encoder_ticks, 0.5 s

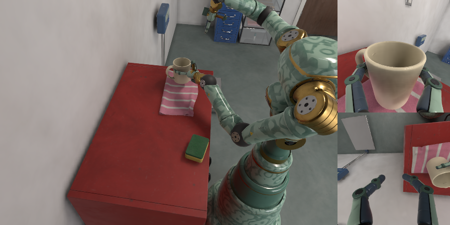R joints 57 80 -30 106 78 -106 -71, 355 -396 1111, 21 -15 -97, 2 99 -15, 26, tips 0 -19 96, 0 18 97. L joints 33 -12 -52 82 -2 -31 108, 438 -236 1001, 67 -72 -17, -73 -68 -1, 70, tips 0 41 97, 0 -40 97. Torso joints 426. Camera 369 668 1660, 10 -68 -73, -99 -15 1
2699,2959,1701,3258,2931,837,1236,26,0,-19,96,0,18,97,2427,1912,1458,2982,2028,1701,3274,70,0,41,97,0,-40,97,426

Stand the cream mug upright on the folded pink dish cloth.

2699,2960,1701,3258,2932,837,1236,26,0,-19,96,0,19,97,2403,1908,1461,2931,2013,1763,3268,72,0,44,97,0,-42,97,426
